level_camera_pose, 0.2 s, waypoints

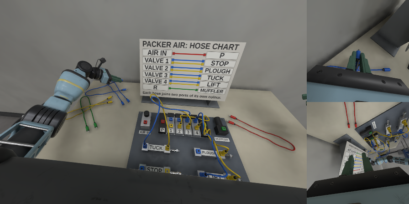R 551 271 239, -67 67 32, -43 0 -90, 25. L -233 440 569, 68 62 39, 49 1 -87, 13. Base. Head 5 50. Camera 523, 0 76 64, 100 0 0
R638568310433567532457500410025 L442610392568562539549501413013 B500500500 E500500

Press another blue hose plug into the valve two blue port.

L440600387566570527538500407000
